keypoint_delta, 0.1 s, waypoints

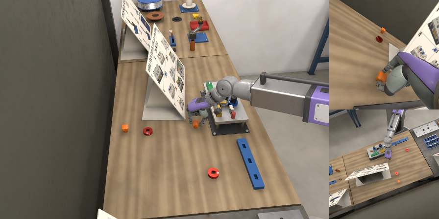R 92 803 811, 0 100 -1, -94 0 33, 9, tips 15 25 122, 16 66 123, 7 32 72, -8 28 66, -17 31 57. Base. Camera 834, -3 67 75, 100 5 0

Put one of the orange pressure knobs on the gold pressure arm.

R502492500492500503508500497t501512497i502489498m500501498r500501497l501500501 B500501500
